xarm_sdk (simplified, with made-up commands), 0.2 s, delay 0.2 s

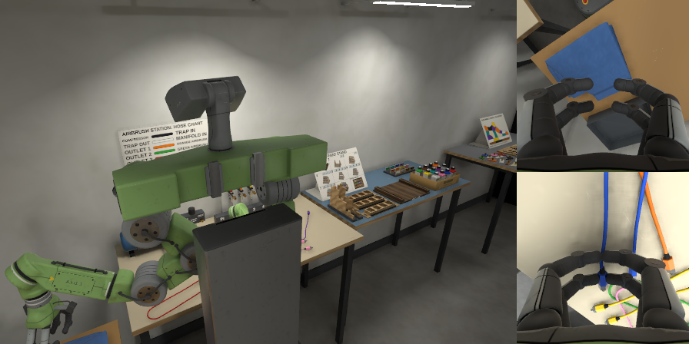R 443 -216 25, 1 0 -100, 84 -54 0, 0, tips 18 -8 130, 18 6 130, -18 11 129, -18 -13 129. L 180 500 201, 0 0 -100, -88 48 0, 25, tips 19 21 130, 18 -20 131, -18 -20 130, -18 21 131. Base. Camera -668 265 982, 81 -43 -39, -48 -88 -3
right.set_servo_cartesian([443.5, -215.5, 25.3, 179.7, -0.5, 57.3])
right.set_gripper_position(0)
right.move_thumb(18.4, -7.8, 130.0)
right.move_index(18.4, 6.0, 130.1)
right.move_middle(-18.4, 11.2, 129.2)
right.move_ring(-18.4, -12.6, 129.1)
left.set_servo_cartesian([180.2, 500.0, 201.3, 179.8, -0.1, -118.7])
left.set_gripper_position(171)
left.move_thumb(18.8, 21.0, 130.3)
left.move_index(18.4, -20.3, 130.6)
left.move_middle(-18.4, -20.2, 130.5)
left.move_ring(-18.4, 21.0, 130.5)
base.move(0.0, 0.0, 0.0)

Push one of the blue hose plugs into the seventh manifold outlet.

right.set_servo_cartesian([440.4, -215.6, 32.6, 179.9, -0.4, 57.1])
right.move_thumb(18.5, 8.7, 117.6)
right.move_index(18.4, -20.1, 109.0)
right.move_middle(-18.4, -12.7, 112.0)
right.move_ring(-18.4, 11.9, 112.4)
left.set_servo_cartesian([180.3, 500.0, 201.2, 179.9, -0.1, -118.7])
left.set_gripper_position(173)
left.move_thumb(18.9, 21.7, 130.4)
left.move_index(18.4, -20.2, 130.6)
left.move_middle(-18.4, -20.1, 130.5)
left.move_ring(-18.4, 21.1, 130.5)
base.move(0.1, -0.1, 0.0)
